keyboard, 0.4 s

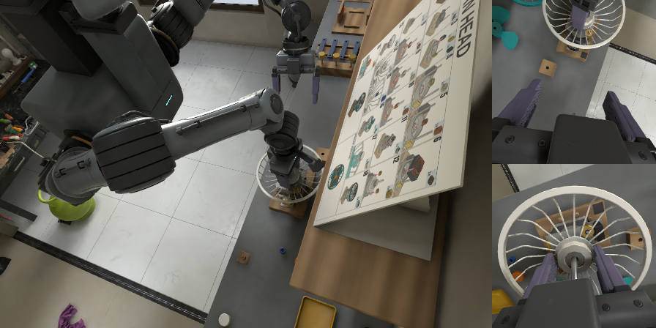R -40 782 409, 0 100 0, 46 0 89, 57. L -2 691 596, -10 87 -49, -98 0 20, 94. Base. Camera 907, -18 85 49, 98 20 0

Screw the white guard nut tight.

R> q50
